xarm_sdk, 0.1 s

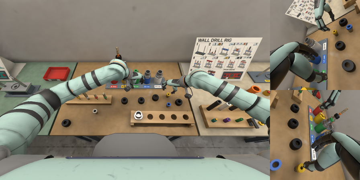R 429 -206 909, 1 -1 -100, 57 82 0, 40, tips 13 13 105, 20 65 106, 5 65 106. L 440 -13 957, 1 -2 -100, -58 81 -2, 48, tips 13 -9 104, 20 -70 106, 5 -70 106. Base. Head 0 56. Camera 79 -1 1473, 53 0 -85, 0 -100 0
right.set_servo_cartesian([428.9, -205.8, 909.3, 179.9, 0.8, 145.0])
right.set_gripper_position(417)
right.move_thumb(12.7, 13.0, 104.6)
right.move_index(19.8, 65.4, 105.8)
right.move_middle(5.1, 65.0, 105.5)
left.set_servo_cartesian([439.7, -12.9, 957.3, -178.8, 0.1, -144.5])
left.set_gripper_position(504)
left.move_thumb(12.8, -9.3, 104.5)
left.move_index(20.4, -69.7, 105.6)
left.move_middle(5.1, -69.8, 105.7)
base.move(0.0, 0.0, 0.0)
head.move(0.0, 56.1)

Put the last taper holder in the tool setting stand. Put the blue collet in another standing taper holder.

right.set_servo_cartesian([384.1, -215.0, 872.5, 180.0, 0.1, 141.0])
right.set_gripper_position(414)
right.move_thumb(12.6, 13.2, 104.6)
right.move_index(19.9, 65.2, 105.7)
right.move_middle(5.1, 65.0, 105.1)
left.set_servo_cartesian([378.2, -16.0, 956.3, -179.5, -0.2, -156.3])
left.set_gripper_position(510)
left.move_thumb(12.7, -8.7, 104.4)
left.move_index(20.4, -70.1, 105.6)
left.move_middle(5.1, -70.1, 105.7)
